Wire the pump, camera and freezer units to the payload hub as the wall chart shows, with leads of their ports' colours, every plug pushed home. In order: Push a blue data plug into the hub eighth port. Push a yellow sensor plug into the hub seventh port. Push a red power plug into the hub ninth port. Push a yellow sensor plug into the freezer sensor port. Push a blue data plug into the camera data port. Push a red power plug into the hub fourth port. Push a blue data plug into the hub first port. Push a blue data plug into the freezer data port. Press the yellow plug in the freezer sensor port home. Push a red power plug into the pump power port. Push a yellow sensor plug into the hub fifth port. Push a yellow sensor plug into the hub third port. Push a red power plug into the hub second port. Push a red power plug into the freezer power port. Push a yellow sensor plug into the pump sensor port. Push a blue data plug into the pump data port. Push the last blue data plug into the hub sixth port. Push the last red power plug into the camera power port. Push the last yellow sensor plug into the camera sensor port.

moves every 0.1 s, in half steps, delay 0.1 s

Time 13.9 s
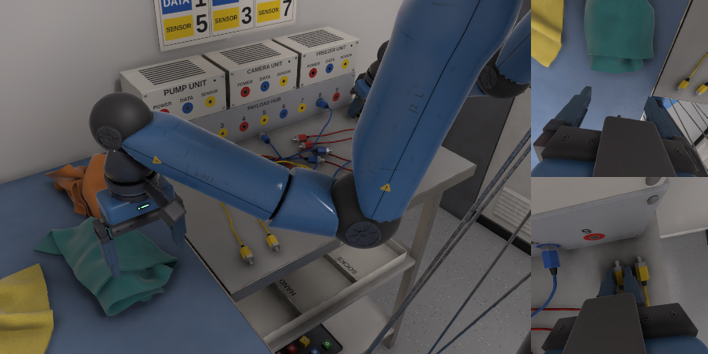C536 R566655545476591535581499559018e617584455 L459627369500600500580500560094e535592359

R500448500
R502432499
R501428497
R495432496
R488442491
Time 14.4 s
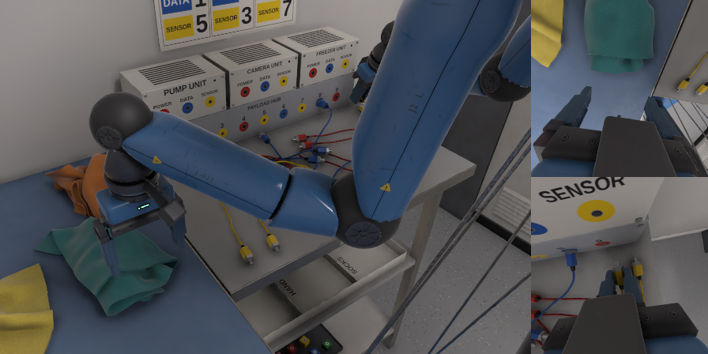C536 R566641544476591535581499559018e618585453 L459627369500600500580500560094e535592359

R469454479
R447466464
R426482449
R417496441
R417502441
